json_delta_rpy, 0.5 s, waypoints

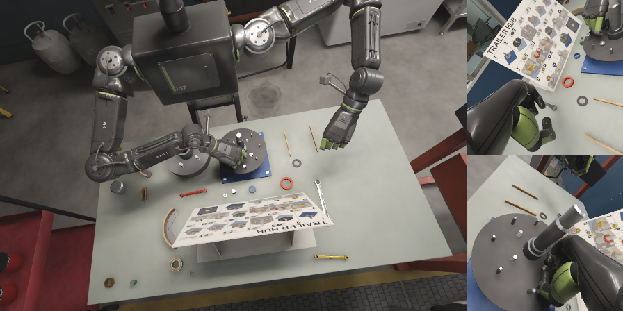R 283 82 921, -3 3 -100, 33 94 1, 2, tips 17 34 105, 19 59 106, 6 44 73, -10 40 65, -22 39 59. L 318 403 1014, 0 1 -100, -76 65 0, 8, tips 18 -30 106, 18 -63 108, 7 -43 74, -10 -40 66, -22 -39 60. Base. Camera 646 126 1761, -41 -5 -91, 13 98 -11

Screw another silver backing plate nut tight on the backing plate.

{"right": {"position": {"x": 0.0, "y": -0.2, "z": 0.3}, "rotation": {"roll": 0.1, "pitch": 0.9, "yaw": -53.1}, "grip": 0.00, "thumb": {"thumb_x": 0.0, "thumb_y": 6.9, "thumb_z": -2.5}, "index": {"index_x": 0.6, "index_y": -6.8, "index_z": -2.5}, "middle": {"middle_x": 0.4, "middle_y": 0.0, "middle_z": -4.3}, "ring": {"ring_x": 0.4, "ring_y": 0.0, "ring_z": -4.2}, "little": {"little_x": 1.2, "little_y": 1.3, "little_z": -4.4}}, "left": {"position": {"x": -0.4, "y": 0.0, "z": 0.4}, "thumb": {"thumb_x": 0.0, "thumb_y": -0.1, "thumb_z": 0.0}, "index": {"index_x": 0.4, "index_y": 0.8, "index_z": -0.5}, "middle": {"middle_x": 0.0, "middle_y": 0.0, "middle_z": 0.1}, "ring": {"ring_x": -0.2, "ring_y": -0.1, "ring_z": -0.3}, "little": {"little_x": 0.6, "little_y": 0.0, "little_z": -0.7}}, "base": {"forward": 0.0, "left": 0.1, "turn_left": 0.0}}
